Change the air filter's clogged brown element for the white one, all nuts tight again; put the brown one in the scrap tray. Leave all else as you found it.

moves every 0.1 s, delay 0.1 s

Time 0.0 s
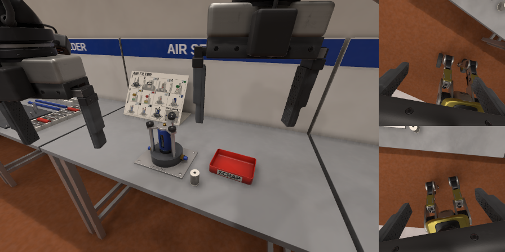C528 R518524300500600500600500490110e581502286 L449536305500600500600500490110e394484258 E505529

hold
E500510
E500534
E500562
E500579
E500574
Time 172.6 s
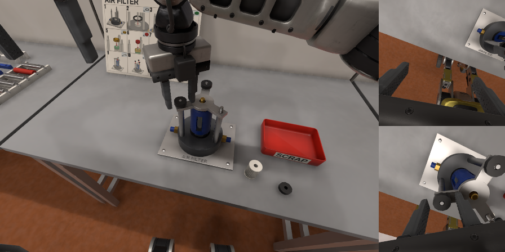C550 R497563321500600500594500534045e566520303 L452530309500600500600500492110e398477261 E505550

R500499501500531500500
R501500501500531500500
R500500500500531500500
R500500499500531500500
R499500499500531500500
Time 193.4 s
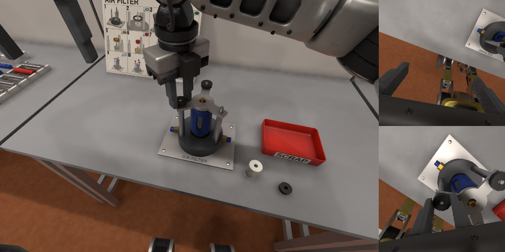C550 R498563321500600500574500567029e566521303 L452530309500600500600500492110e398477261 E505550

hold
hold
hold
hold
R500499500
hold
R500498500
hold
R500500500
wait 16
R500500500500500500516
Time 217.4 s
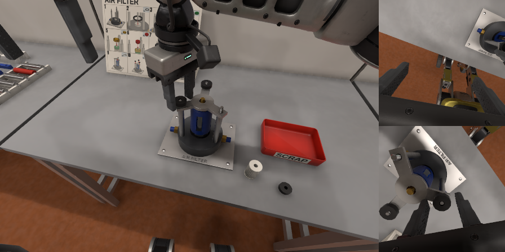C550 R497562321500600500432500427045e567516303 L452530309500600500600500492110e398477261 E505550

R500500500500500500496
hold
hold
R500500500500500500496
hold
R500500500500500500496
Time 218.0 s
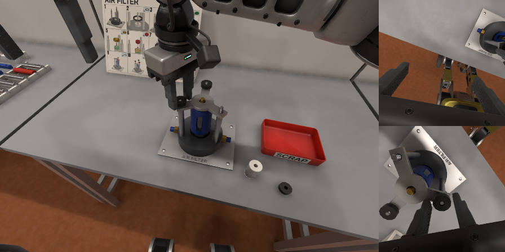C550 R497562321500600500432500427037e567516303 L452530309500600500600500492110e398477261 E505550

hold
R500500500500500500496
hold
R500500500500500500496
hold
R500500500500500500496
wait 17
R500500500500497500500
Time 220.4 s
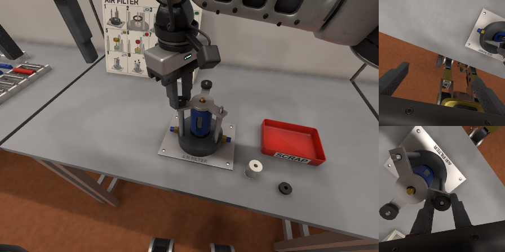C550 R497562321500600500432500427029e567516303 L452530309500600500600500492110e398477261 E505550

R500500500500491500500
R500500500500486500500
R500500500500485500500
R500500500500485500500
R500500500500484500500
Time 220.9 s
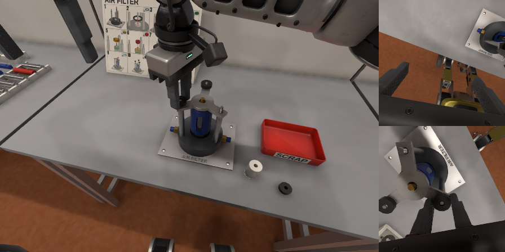C550 R497562321500600500446500416029e567517303 L452530309500600500600500492110e398477261 E505550

R500500500500484500500
R500500500500485500500
R500500500500485500500
R500500500500484500500
R500500500500484500500
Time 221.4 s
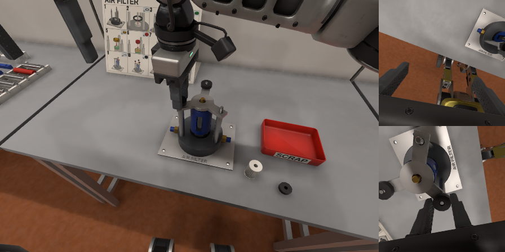C550 R497562321500600500472500404029e567517303 L452530309500600500600500492110e398477261 E505550

R500500500500485500500
R500500500500485500500
R500500500500484500500
R500500500500484500500
R500500500500485500500
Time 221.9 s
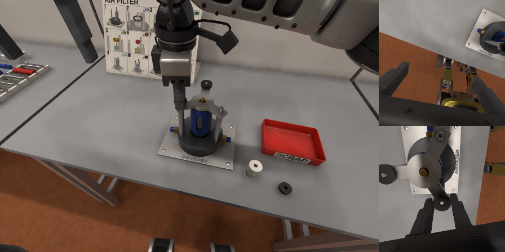C550 R497562321500600500498500400029e567518303 L452530309500600500600500492110e398477261 E505550

R500500500500485500500
R500500500500485500500
R500500500500487500500
hold
hold
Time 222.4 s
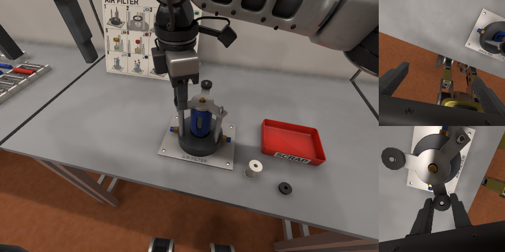C550 R498562321500600500526500403029e566519303 L452530309500600500600500492110e398477261 E505550

hold
R500500500500493500500
R500500500500478500500
R500500500500467500500
R500500500500463500500
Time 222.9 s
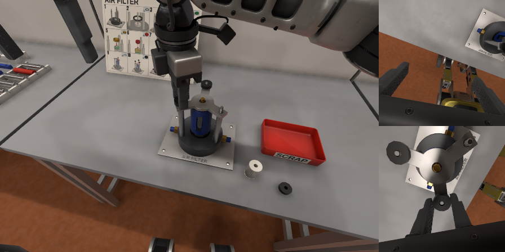C550 R498562321500600500543500410029e566519303 L452530309500600500600500492110e398477261 E505550

R500500500500463500500
R500500500500463500500
R500500500500463500500
R500500500500462500500
R500500500500462500500
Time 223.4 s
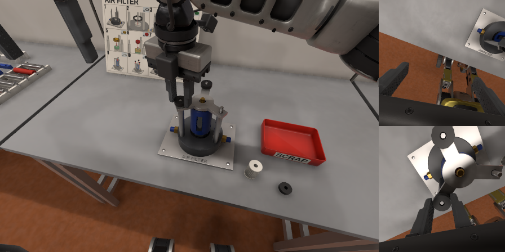C550 R498562321500600500590500457029e566520303 L452530309500600500600500492110e398477261 E505550

R500500500500463500500
R500500500500463500500
R500500500500462500500
R500500500500462500500
R500500500500463500500
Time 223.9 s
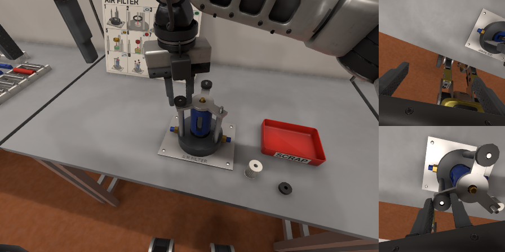C550 R497562321500600500597500526029e566521303 L452530309500600500600500492110e398477261 E505550

R500500500500463500500
R500500500500469500500
R500500500500484500500
hold
hold
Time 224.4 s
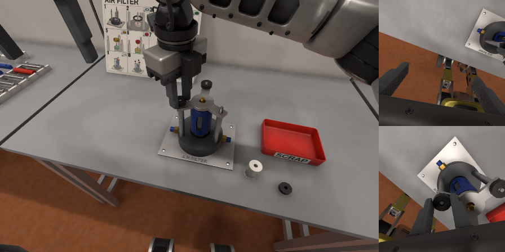C550 R497562321500600500569500573029e566522304 L452530309500600500600500492110e398477261 E505550

hold
hold
hold
R501499500
hold
R500500500
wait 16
R500500500500500500516
hold
hold
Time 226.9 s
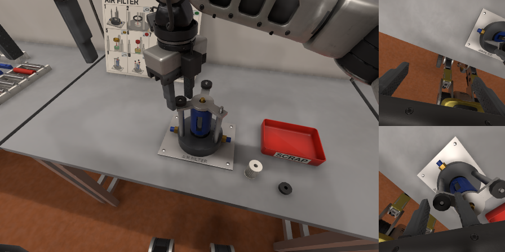C550 R497562321500600500568500573045e566522304 L452530309500600500600500492110e398477261 E505550

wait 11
R500500500500504500500
R500500500500515500500
R500500500500526500500
R500500500500531500500
R500500500500531500500
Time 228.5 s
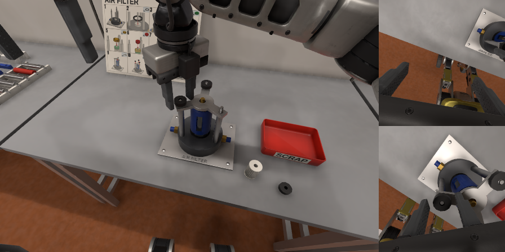C550 R497562321500600500578500562045e566521303 L452530309500600500600500492110e398477261 E505550

R501500500500531500500
R501500500500531500500
R500500500500531500500
R499500500500531500500
R499500499500531500500
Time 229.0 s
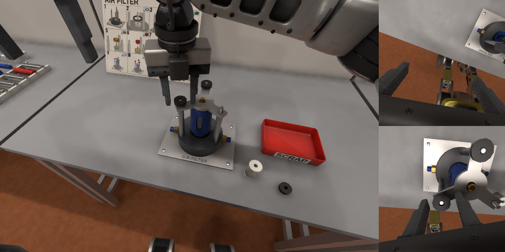C550 R498562321500600500600500509045e566521303 L452530309500600500600500492110e398477261 E505550

R500500499500531500500
R500500500500531500500
R500500500500531500500
R500500500500531500500
R501500500500531500500
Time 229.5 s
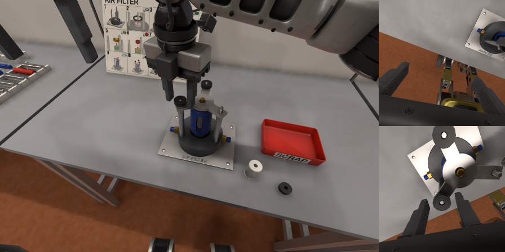C550 R497562321500600500585500447045e566520303 L452530309500600500600500492110e398477261 E505550

R501500500500531500500
R500500500500531500500
R499500500500531500500
R500500500500531500500
R500500500500531500500
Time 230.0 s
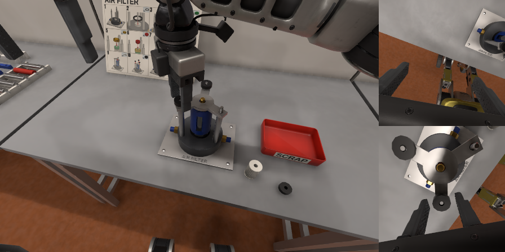C550 R498562321500600500547500412045e566519303 L452530309500600500600500492110e398477261 E505550

R500500500500531500500
R500500500500531500500
R500500500500531500500
R500500500500531500500
R500500500500531500500
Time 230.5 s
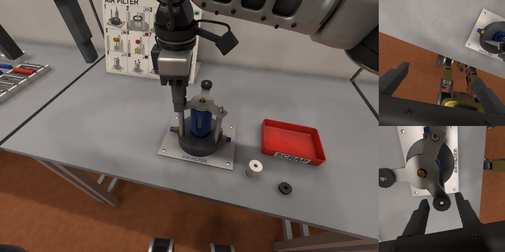C550 R497562321500600499486500401045e566518303 L452530309500600500600500492110e398477261 E505550

R500500500500531500500
R500500500500531500500
R500500500500528500500
R500500500500516500500
hold
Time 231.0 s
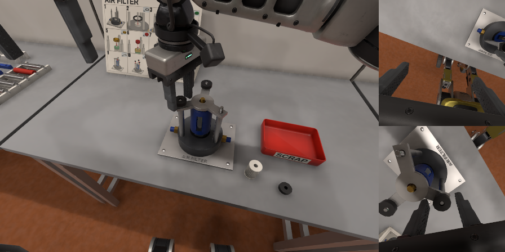C550 R497562321500600499435499424045e567517303 L452530309500600500600500492110e398477261 E505550

hold
hold
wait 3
R500500500500500500496
hold
R500500500500500500496
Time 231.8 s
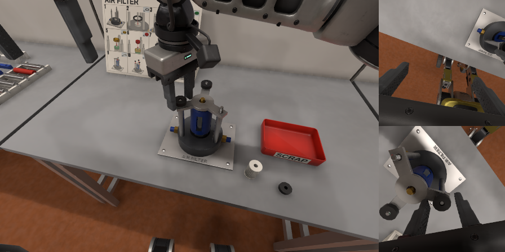C550 R497562321500600500432499427041e567517303 L452530309500600500600500492110e398477261 E505550

hold
R500500500500500500496
hold
R500500500500500500496
hold
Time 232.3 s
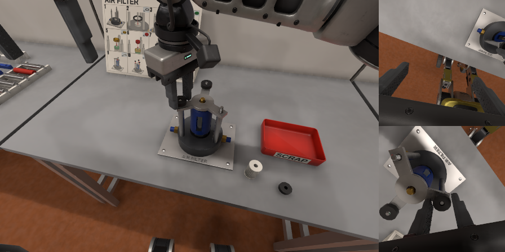C550 R497562321500600500432499427033e567517303 L452530309500600500600500492110e398477261 E505550

R500500500500500500496
hold
R500500500500500500496
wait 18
R500500500500495500500
R500500500500480500500
R500500500500466500500
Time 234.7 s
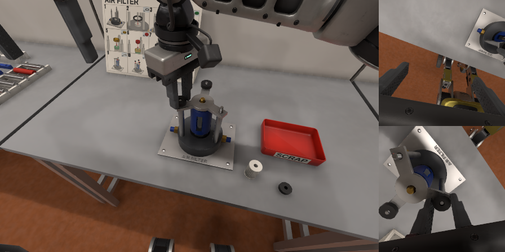C550 R497562321500600500437499423029e567517303 L452530309500600500600500492110e398477261 E505550

R500500500500461500500
R500500500500460500500
R500500500500460500500
R500500500500460500500
R500500500500460500500
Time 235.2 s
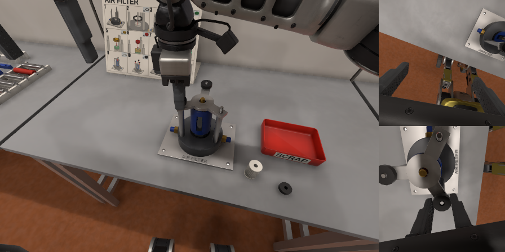C550 R497562321500600500504500400029e566518303 L452530309500600500600500492110e398477261 E505550

R500500500500460500500
R500500500500460500500
R500500500500460500500
R500500500500460500500
R500500500500459500500
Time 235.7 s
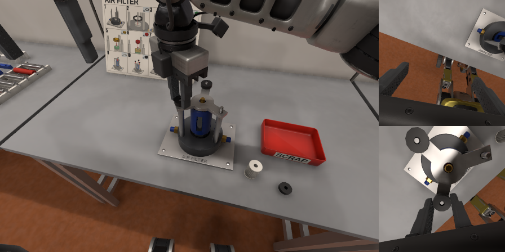C550 R498562321500600500571500429029e566519303 L452530309500600500600500492110e398477261 E505550

R500499500500459500500
R500499500500460500500
R500499500500460500500
R500499500500460500500
R500499500500460500500
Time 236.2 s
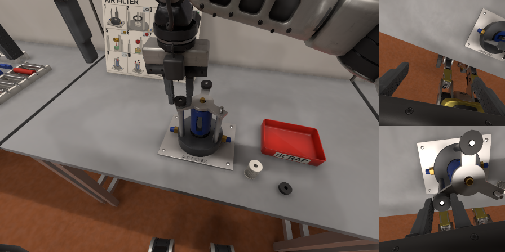C550 R497562321501600500600499497029e566521303 L452530309500600500600500492110e398477261 E505550

R500499500500460500500
R500499500500460500500
R500499500500460500500
R500499500500465500500
R500499500500479500500
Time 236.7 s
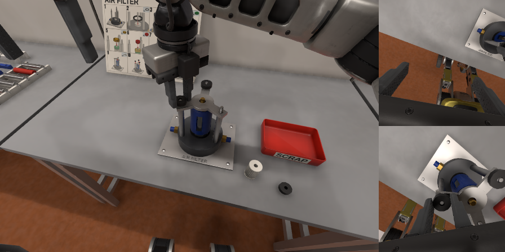C550 R497562321500600500576500565029e566522303 L452530309500600500600500492110e398477261 E505550

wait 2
R500500500
hold
R500499500
Re501494499
R500498500
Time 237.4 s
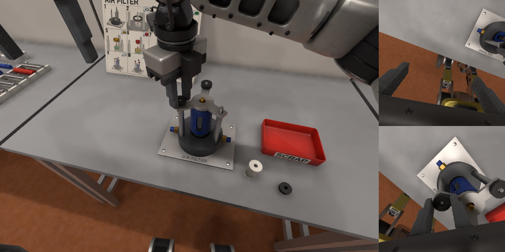C550 R497562321500600500568499573029e566522304 L452530309500600500600500492110e398477261 E505550

Re501493499
R500500500e500500500 L500500500
hold
hold
hold
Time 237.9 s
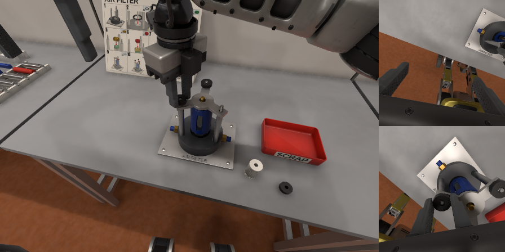C550 R497561322500600500568499573029e566520303 L452529309500600500600500492110e398477261 E505550

hold
hold
hold
hold
hold
hold
hold
hold
hold
hold
hold
hold
hold
R500500500500500500516
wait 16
R500499500
hold
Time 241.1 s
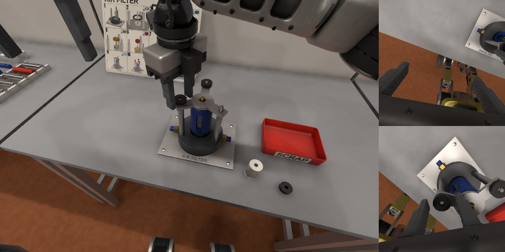C550 R497561321500600500568499573045e566520303 L452529309500600500600500492110e398477261 E505550

hold
hold
R500500500500507500500
R500500500500519500500
R500500500500528500500
R500500500500531500500
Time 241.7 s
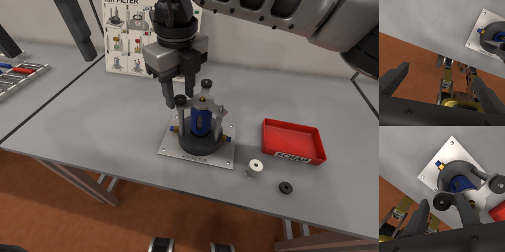C550 R497561321500600500577500564045e566519303 L452529309500600500600500492110e398477261 E505550

R500500500500531500500
R500500500500531500500
R500500500500531500500
R500500500500531500500
R500500500500531500500
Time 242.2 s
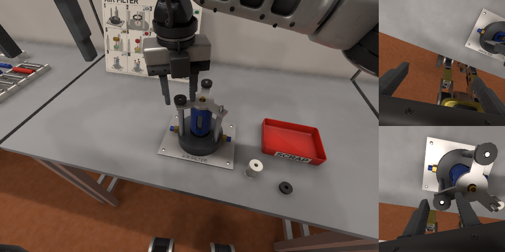C550 R497561321501600500599499511045e566518303 L452529309500600500600500492110e398477261 E505550

R501500500500531500500
R501500499500531500500
R500500499500531500500
R500500500500531500500
R500500501500531500500
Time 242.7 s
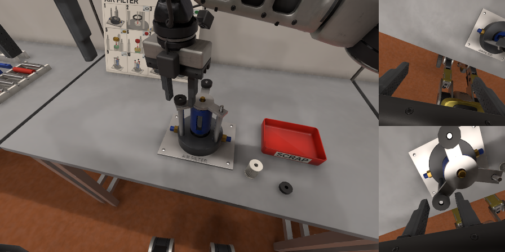C550 R498561321501600500589499455045e566517303 L452529309500600500600500492110e398477261 E505550

R500500501500531500500
R500500500500531500500
R500500499500531500500
R500500499500531500500
R500500500500531500500
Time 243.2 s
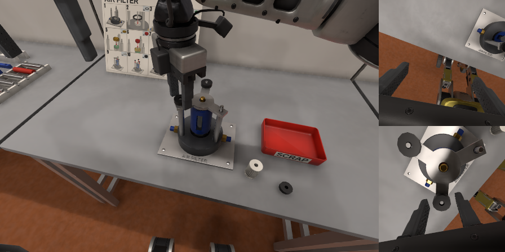C550 R498561321501600499555499416045e566516303 L452529309500600500600500492110e398477261 E505550

R500500501500531500500
R500500501500532500500
R500500500500531500500
R500500500500531500500
R499500499500531500500
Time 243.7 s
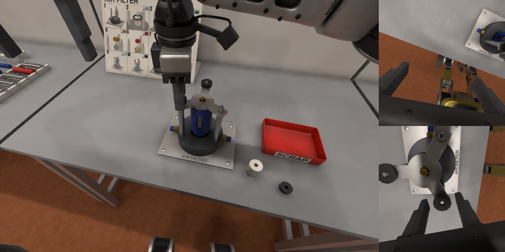C550 R498561321500600499493499400045e566515302 L452529309500600500600500492110e398477261 E505550

R499500500500531500500
R500500500500531500500
R500500500500531500500
R500500500500524500500
R500500500500512500500
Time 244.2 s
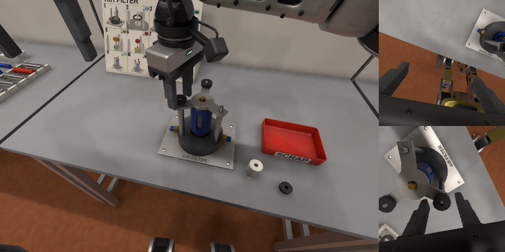C550 R497561321500600499444499417045e567513302 L452529309500600500600500492110e398477261 E505550

hold
hold
hold
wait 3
R500500500500500500496
hold
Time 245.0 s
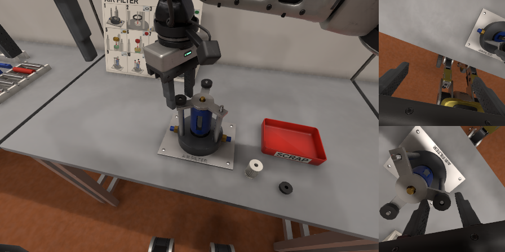C550 R497561321500600499432499427045e567513302 L452529309500600500600500492110e398477261 E505550

R500500500500500500496
hold
R500500500500500500496
hold
R500500500500500500496
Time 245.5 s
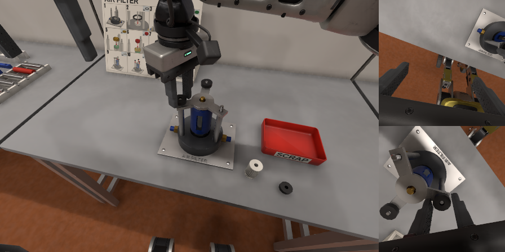C550 R497561321500600499432499427033e567513302 L452529309500600500600500492110e398477261 E505550

hold
R500500500500500500496
hold
R500500500500500500496
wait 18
R500500500500491500500
R500500500500475500500
R500500500500464500500
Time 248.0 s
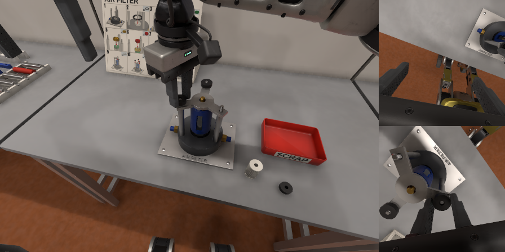C550 R497561321500600499433499426029e567513302 L452529309500600500600500492110e398477261 E505550

R500500500500460500500
R500500500500460500500
R500500500500460500500
R500500500500460500500
R500500500500460500500
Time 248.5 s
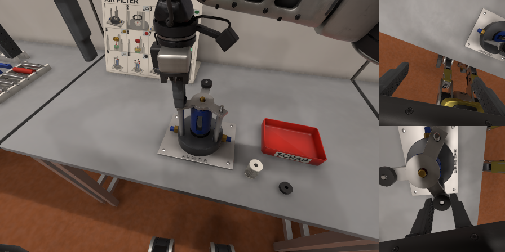C550 R497561321500600499501499400029e566515303 L452529309500600500600500492110e398477261 E505550

R500500500500460500500
R500500500500459500500
R500500500500459500500
R500500500500460500500
R500500500500460500500
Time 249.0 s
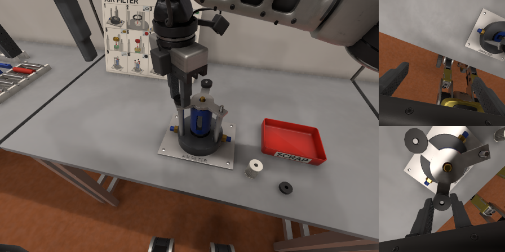C550 R497561321501600500569499428029e566517303 L452529309500600500600500492110e398477261 E505550

R500500500500460500500
R500500500500460500500
R500500500500460500500
R500500500500460500500
R500500500500460500500
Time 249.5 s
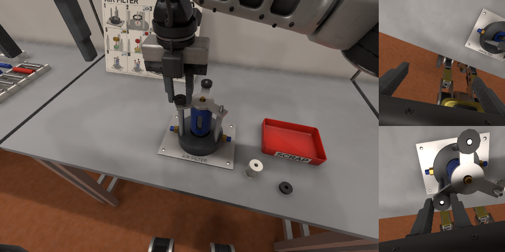C550 R497561321501600500599499486029e566519303 L452529309500600500600500492110e398477261 E505550

R500500500500460500500
R500500500500460500500
R500500500500460500500
R500500500500469500500
R500500500500484500500
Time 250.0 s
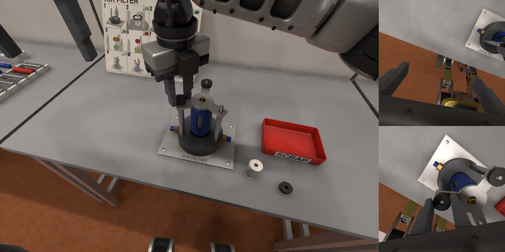C550 R497561321500600501578499563029e566520303 L452529309500600500600500492110e398477261 E505550

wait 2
R500500500500500500500
hold
R500499500
hold
R500499500
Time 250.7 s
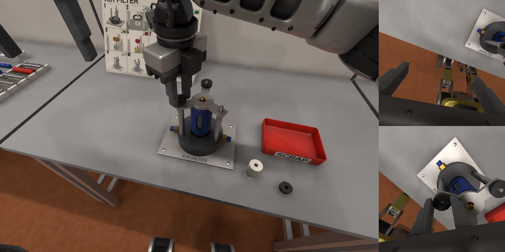C550 R497561321500600501568499573029e566520303 L452529309500600500600500492110e398477261 E505550

R500499500
R500499501
R500499501
R500499500
R500498500
